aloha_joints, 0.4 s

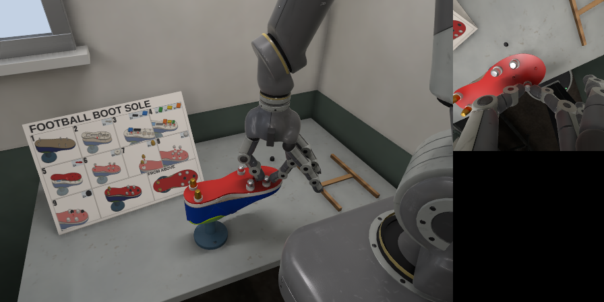R joints -32 10 -23 139 -1 37 113, 394 57 196, 0 1 -100, -52 -86 -1, 10, tips 0 -19 176, 30 110 168, 0 14 178, -30 110 168. Torso joints 807. Base. Camera -78 331 656, 76 -28 -59, -36 -93 -2
[-0.550, 0.174, -0.407, 2.434, -0.019, 0.641, 1.975, 0.06, 0.000, -0.019, 0.176, 0.030, 0.110, 0.168, 0.000, 0.014, 0.178, -0.030, 0.110, 0.168, 0.807, 0.000, 0.000, 0.000]

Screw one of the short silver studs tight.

[-0.733, 0.191, -0.596, 2.435, 0.053, 0.649, 2.734, 0.00, 0.000, -0.015, 0.174, 0.030, 0.109, 0.169, 0.000, 0.005, 0.175, -0.030, 0.110, 0.168, 0.806, 0.000, 0.000, 0.000]
